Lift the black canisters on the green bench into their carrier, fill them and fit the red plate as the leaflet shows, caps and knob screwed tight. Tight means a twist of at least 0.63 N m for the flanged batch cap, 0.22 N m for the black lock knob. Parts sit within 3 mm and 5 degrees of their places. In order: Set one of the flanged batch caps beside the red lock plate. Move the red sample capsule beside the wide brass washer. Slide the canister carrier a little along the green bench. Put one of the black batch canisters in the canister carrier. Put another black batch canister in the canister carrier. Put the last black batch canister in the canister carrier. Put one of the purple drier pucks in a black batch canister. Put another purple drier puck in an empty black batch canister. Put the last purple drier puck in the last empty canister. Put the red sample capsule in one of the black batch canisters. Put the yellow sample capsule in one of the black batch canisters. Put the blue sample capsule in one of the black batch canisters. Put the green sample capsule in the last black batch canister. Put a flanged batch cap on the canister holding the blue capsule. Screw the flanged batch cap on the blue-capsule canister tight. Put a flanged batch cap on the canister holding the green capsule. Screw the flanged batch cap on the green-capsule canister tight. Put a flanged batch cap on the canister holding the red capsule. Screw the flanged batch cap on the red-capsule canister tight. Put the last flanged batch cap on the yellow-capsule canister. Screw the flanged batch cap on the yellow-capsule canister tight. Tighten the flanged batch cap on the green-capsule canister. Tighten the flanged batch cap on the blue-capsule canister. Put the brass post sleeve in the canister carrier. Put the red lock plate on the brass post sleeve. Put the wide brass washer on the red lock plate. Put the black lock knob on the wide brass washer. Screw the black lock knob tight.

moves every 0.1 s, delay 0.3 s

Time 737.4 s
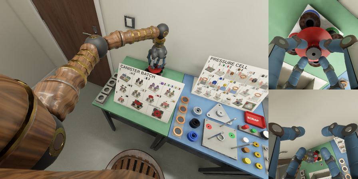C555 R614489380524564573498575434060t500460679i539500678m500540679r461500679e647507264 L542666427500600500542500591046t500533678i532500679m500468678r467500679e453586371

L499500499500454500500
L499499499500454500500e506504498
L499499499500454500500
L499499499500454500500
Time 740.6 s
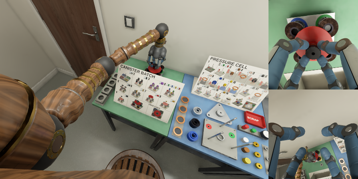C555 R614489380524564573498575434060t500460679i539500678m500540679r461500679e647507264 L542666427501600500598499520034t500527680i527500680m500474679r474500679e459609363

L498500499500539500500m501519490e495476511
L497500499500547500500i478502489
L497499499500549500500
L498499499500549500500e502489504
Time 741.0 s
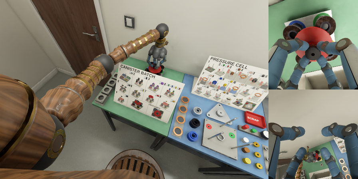C555 R614489380524564573498575434060t500460679i539500678m500540679r461500679e647507264 L542666427500600500599500489032t500525679i526499679m499474678r475500678e457604365

L498500499500549500500
L498500499500548500500
L498499499500548500500e502491503
L498500499500548500500
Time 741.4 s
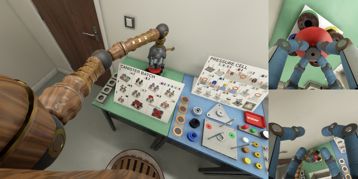C555 R614489380524564573498575434060t500460679i539500678m500540679r461500679e647508264 L542667427500600500565500424032t500525679i526499679m499474678r475500678e456600367

L498500499499547500500t500485493i478503489m502520490
L498499499499546500500e504491502
L498500499500546500500
L498500499500546500500
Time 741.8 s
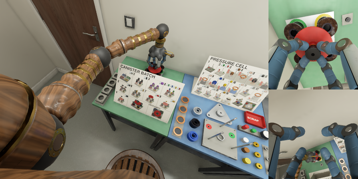C555 R614489380524564573498575434060t500460679i539500678m500540679r461500679e647508264 L542666427500600500496500400032t500525679i526499679m500474678r475499678e455597368

L499500499500546500500e505492502
L499500498500546500500
L498500498500546500500
L499500498500546500500e504494501
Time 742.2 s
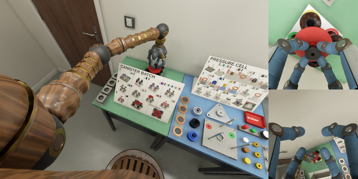C555 R614489380524564573498575434060t500460679i539500678m500540679r461500679e647508264 L542666427500600500431499427032t500525679i526499679m500474678r475499678e455594369

L499500498500546500500
L498500498500546500500
L498500498500546500500e503495501
L498500498500546500500i479504488m503521489r520500489
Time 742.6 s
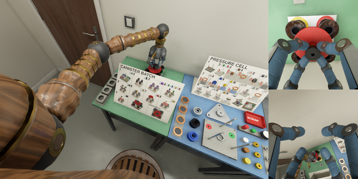C555 R614489380524564573498575434060t500460679i539500678m500540679r461500679e647508264 L542667427500600500401500490032t500525679i526499679m500474678r475499679e454591369

L498500498500546500500
L498500498500546500500e504495501
L498500498500545500500
L498500498500545500500
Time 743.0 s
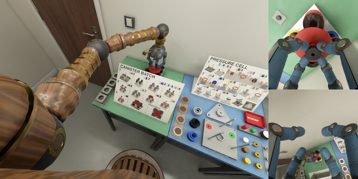C555 R614489380524564573498575434060t500460679i539500678m500540679r461500679e647507264 L542666427500600500418500558032t500525679i526499679m499474678r475499679e453589370

L498500498500546500500e505495501
L498500498500546500500
L498500498500546500500
L498500498500546500500
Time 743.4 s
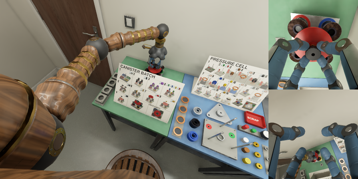C555 R614489380524564573498575434060t500460679i539500678m500540679r461500679e647507264 L542666427500600501476499597032t500525679i526499679m500474678r475500679e453586371

L497500499500546500500t500492496i489502495m501510495r511500495e505496501
L497500499500546500500t500499500i499500500m499500500r500500501
L498500499500540500500t500501500i501500500m500499500r499500500
L498500499500522500500t500501500i501500500m501498500r499499500
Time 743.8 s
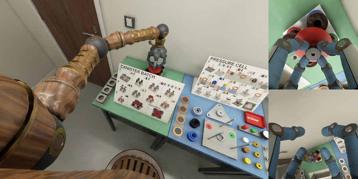C555 R614489380524564573498575434060t500460679i539500678m500540679r461500679e647508264 L542667427501600501546499589032t500526680i526500679m500474678r475500678e453585371

Lt500501499i502500499m501498500r499499499
Lt500502499i503500499m500497500r498499499
L498499499500500500500t500507499i507500500m500494500r493500499
Lt500507499i505500500m500495500r493500500
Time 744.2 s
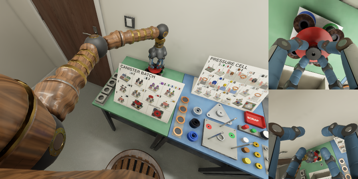C555 R614489380524564573498575434060t500460679i539500678m500540679r461500679e647508264 L542667427501600500575499566037t500528680i528499679m500472678r472500679e453585371

Lt500504500r496500501
L499499499500494500500
L499499499500476500500t500499500
L499498499500461500500
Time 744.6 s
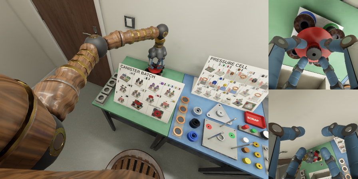C555 R614489380524564573498575434060t500460679i539500678m500540679r461500679e647507264 L542667427500600500575499566049t500535679i533499678m500467678r466500679e453585371

L499498499500455500500
L499499499500454500500
L499500498500454500500i500501500e505505498
L499499499500455500500
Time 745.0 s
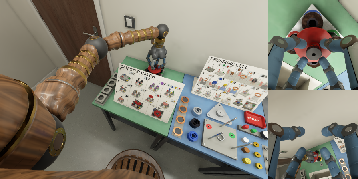C555 R614489380524564573498575434060t500460679i539500678m500540679r461500679e647508264 L542666427500600500533500594048t500534679i534499678m500466678r466500679e453587371

L499498499500455500500
L499499499500454500500e506504498
L499500499500454500500
L499500499500455500500
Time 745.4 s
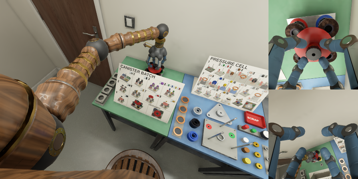C555 R614489380524564573498575434060t500460679i539500678m500540679r461500679e647507264 L542666427500600500463500593048t500534679i534500678m500466678r466500679e453589370

L499500499500455500500e507505498
L498499499500454500500
L499498499500453500500
L499499499500452500500e507505498
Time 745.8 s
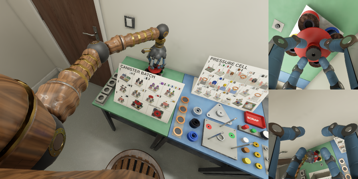C555 R614489380524564573498575434060t500460679i539500678m500540679r461500679e647508264 L542667427500600500411500546048t500534679i534500678m500466678r466500679e454592369

L499500499500452500500
L499499499500453500500
L499499499500453500500e507505498
L498499499500452500500
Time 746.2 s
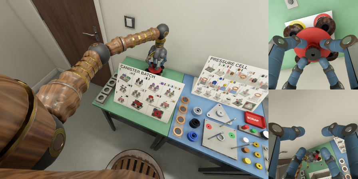C555 R614489380524564573498575434060t500460679i539500678m500540679r461500679e647508264 L542666427500600500403500474048t500534679i534500678m500466678r466500679e455594369

L498499499500452500500
L499500499500453500500e506505497
L499499499500453500500
L498499499500452500500
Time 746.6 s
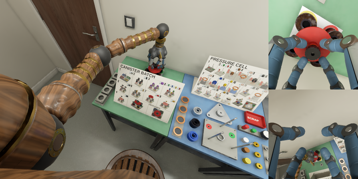C555 R614489380524564573498575434060t500460679i539500678m500540679r461500679e647507264 L542666427499600499447499415048t500534679i534500678m500466678r466500679e456598368

L498500498500452500500e505506497
L499499499501453500500
L499499499501453500500
L499500498500453500500
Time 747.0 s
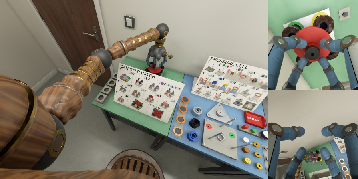C555 R614489380524564573498575434060t500460679i539500678m500540679r461500679e647507264 L542666427500600499518499402048t500534679i534500678m500466678r466500679e456600366

L499499499500453500500e507505497
L499499499500452500500
L498499499501452500500t500497500i498500500m500502500r504500499
L499499499501453500500t500491500i492500500m500508500r510500499
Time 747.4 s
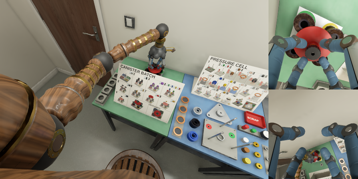C555 R614489380524564573498575434060t500460679i539500678m500540679r461500679e647507264 L542666427500600499579499439048t500534679i534500678m500466678r466500679e458604365

L499499499500455500500t500488500i489500500m500511500r513500500
L499500499500471500500t500489500i488500500m500512500
L498500499500490500500t500498498i497500498m500502498r503501498
Lt500494494i490500493m500510493r510502492
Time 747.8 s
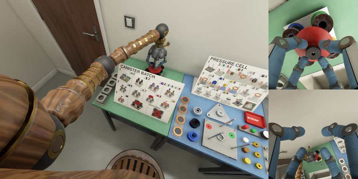C555 R614489380524564573498575434060t500460679i539500678m500540679r461500679e647507264 L542666427501600499600499508036t500527680i528500679m500472679r473499679e460609362

Lt500488491i482500488m500517489r518501488
Lt500491495i488499493m500510494r512501493
Lt500492496r511500494
L499498499501509500500e500491504
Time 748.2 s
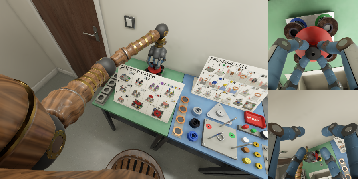C555 R614489380524564573498575434060t500460679i539500678m500540679r461500679e647507264 L542667427501600499599500517033t500527678i527501678m500475677r475500678e460610362

L498499499501529500500i488500494m500510495r512501494e494479510
L498499499500543500500m501510495
L498499499499547500500t500491495i487501493m501512494r513500493e500485506
L498499499499548500500t500489495i484501492m501514493r516500492
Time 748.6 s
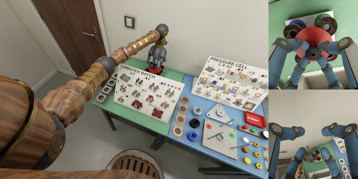C555 R614489380524564573498575434060t500460679i539500678m500540679r461500679e647508264 L542667427500600500600500496033t500526678i527499677m499474677r475500677e458606364

L499499499500548499500t500488494i483501491m501515492r517500491
L498499499500548499500e501490504
L498499499500548500500i484502492
L498499499500548500500
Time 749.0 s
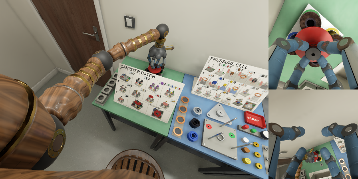C555 R614489380524564573498575434060t500460679i539500678m500540679r461500679e647507264 L542667427500600500571500430032t500526677i526500677m499474677r475500677e456602366

L498499499500548500500e503491503
L499499498500548500500
L499499498500548500500
L498499498500547500500e504491503
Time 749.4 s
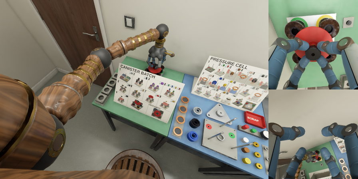C555 R614489380524564573498575434060t500460679i539500678m500540679r461500679e647507264 L542667427500600500504500400032t500526677i527500677m500474677r475500677e455598367

L498499498500547500500
L498499498500548500500
L498499498500548500500
L499499498500548500500t500490495i483503491e506491503
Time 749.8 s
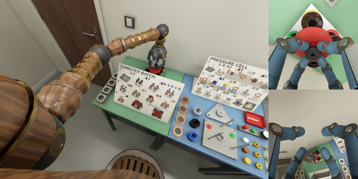C555 R614489380524564573498575434060t500460679i539500678m500540679r461500679e647507264 L542667427500600500436500423032t500525677i526499677m500474677r475499677e454595368

L499499498500548500500
L498499498500547500500
L498499498500546500500
L498499498500546501500e505493501
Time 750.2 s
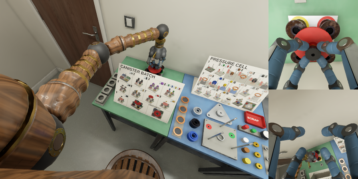C555 R614489380524564573498575434060t500460679i539500678m500540679r461500679e647507264 L542667427500600500401500487032t500525677i526500677m499474677r475500677e454592369

L498499498500546501500
L498499498500545500500i484504492m503515493
L498499498500545500500e504495501
L498499498500546500500
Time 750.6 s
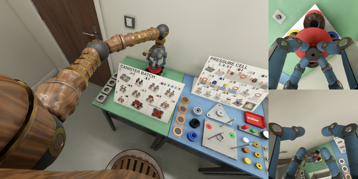C555 R614489380524564573498575434060t500460679i539500678m500540679r461500679e647507264 L542667427499600501417499556032t500526677i526500677m499474677r474500677e453589370

L498499499500546500500
L497499499500545500500e505496501
L497499499500545500500
L498499499500546500500
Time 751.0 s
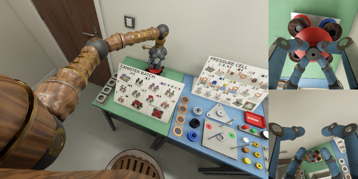C555 R614489380524564573498575434060t500460679i539500678m500540679r461500679e647507264 L542667427500600501473499596032t500526678i526501677m499475677r475500677e453588370

L498499499500546500500t500493497i490502496m501509496r511500495e506496501
L498499499500545500500t500499499i498500499m500501499r502500499
L498499499500542500500t500501500i501500500m500499500r499500500
L498499499500526500500t500501500i501500500m500498500r499500500
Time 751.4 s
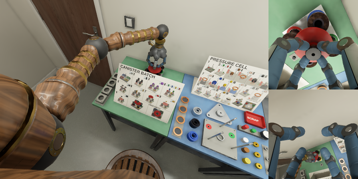C555 R614489380524564573498575434060t500460679i539500678m500540679r461500679e647508264 L542667427500600500543500590032t500526678i526501677m500475677r475500677e453586371

L498499499500509500500t500501500i502500500m500498500r498499500
Lt500502500i502500500m500497500r498499500
Lt500502499r498499499
L499499499500496500500t500502499
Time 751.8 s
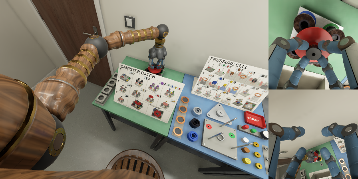C555 R614489380524564573498575434060t500460679i539500678m500540679r461500679e647508264 L542667427500600500575500566037t500529678i528500678m499473677r472501678e453585371

L499499499500480500500t500502500i502500500m500498500r498500500
L499498499500463500500t500502501i503500501m501497501r497500501
L499498499500455500500t500502501r497500501
L499499499500454500500i502500501m501498501r497500501
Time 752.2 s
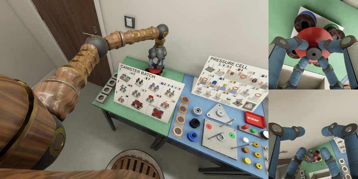C555 R614489380524564573498575434060t500460679i539500678m500540679r461500679e647508264 L542667427500600500566500575042t500531677i530500678m499470677r470500677e453586371

L499500499500454500500i502500501m500498501e505505498
L499500499501454500500
L499499499501455500500
L499499499500455500500e507504498
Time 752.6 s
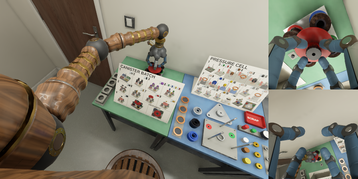C555 R614489380524564573498575434060t500460679i539500678m500540679r461500679e647507264 L542667427500600500501500600046t500533678i533500679m500467678r467500678e453588370

L499499499499455500500
L499499499500454500500
L499500499500454500500e506505498
L499499499500454500500
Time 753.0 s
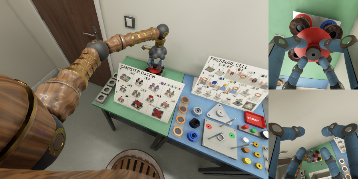C555 R614489380524564573498575434060t500460679i539500678m500540679r461500679e647508264 L542667427500600500436500577047t500533678i533500679m500467679r467500678e454591370

L499499499500454500500
L499499498500453500500e506505498
L498499498500452500500
L498498499500452500500
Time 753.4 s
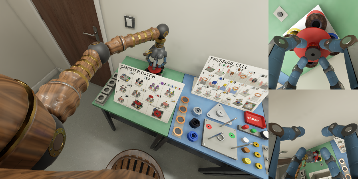C555 R614489380524564573498575434060t500460679i539500678m500540679r461500679e647507264 L542667427500600500401500515047t500533678i533500679m500467679r467500678e454593369

L499500499500453500500e507506497
L499500499500453500500
L498499500500452500500
L499499499500452500500e506506497
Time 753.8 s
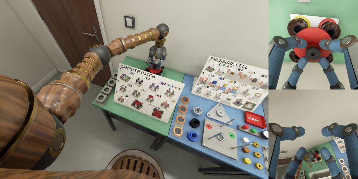C555 R614489380524564573498575434060t500460679i539500678m500540679r461500679e647507264 L542667427500600500417499444047t500533678i533500679m500467679r467500678e455596368

L499500499500453500500
L498499499500453500500
L498499499501452500500e506506497
L499499499501452500500
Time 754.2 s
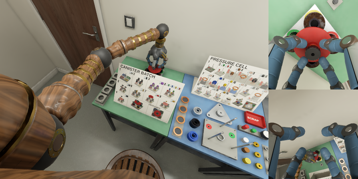C555 R614489380524564573498575434060t500460679i539500678m500540679r461500679e647507264 L542667427500600499477499403047t500533678i533500679m500467679r467500678e456599367

L499499499500453500500
L499500498500453500500e507506497
L499500498500453500500
L498499499501452500500
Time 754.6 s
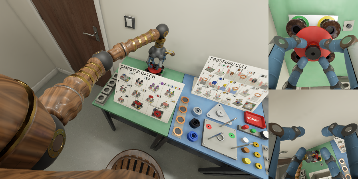C555 R614489380524564573498575434060t500460679i539500678m500540679r461500679e647508264 L542667427500600499549499413047t500533678i533500679m500467679r467500678e458604365

L498499499501452500500t500499501i497500500m500502501r501500501e507508496
L499499499500453500500t500493501i492500500m500507501r507500501
L499499499500453500500t500488500i487500500m500512500r511500500e508505497
L499499499500467500500t500491499i492500499m500509499
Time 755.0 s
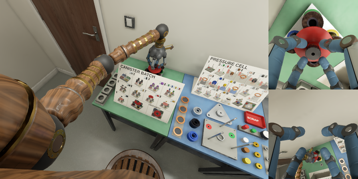C555 R614489380524564573498575434060t500460679i539500678m500540679r461500679e647508264 L542667427500600500595500469047t500533679i533500679m500467679r467500679e459608363

L498500499500487500500t500495497i492499496m500507496r507500496
L498500499t500491493i485499490m500514491r513500492
Lt500487492i480499488m500519489r517500490
L498499499501501500500t500491495i485500492m500513493r512500494
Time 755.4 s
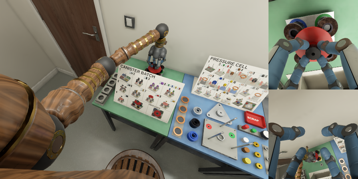C555 R614489380524564573498575434060t500460679i539500678m500540679r461500679e647507264 L542666427500600499599500517034t500527680i527500680m500473680r474500679e460609362

L499498499501515500500i486500493m501512494e499489504
L499498499500534500500e495477510
L498499499500544500500t500491496i485500493m502513494
L498499499500546500500t500489495i483501491m502516492r514500493e499486506
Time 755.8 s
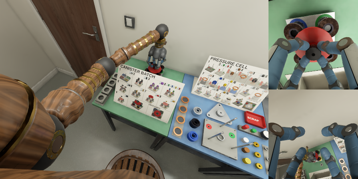C555 R614489380524564573498575434060t500460679i539500678m500540679r461500679e647507264 L542667427500600500600500507032t500526678i526500678m499474678r474500678e459608363

L498499499499546500500t500487494i480501490m502518491r517499491
L498499499499546500500
L498499499500547499500i480501489e501491503
L498499498500547499500
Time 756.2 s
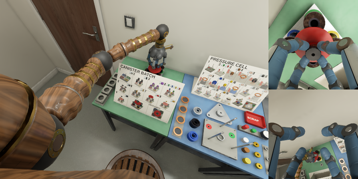C555 R614489380524564573498575434060t500460679i539500678m500540679r461500679e647507264 L542667427500600500581500441032t500526678i526500678m500475678r475500678e456601366

L498499498500546500500
L498499499500546500500
L498499499500546500500e504490504
L498499498500546500500
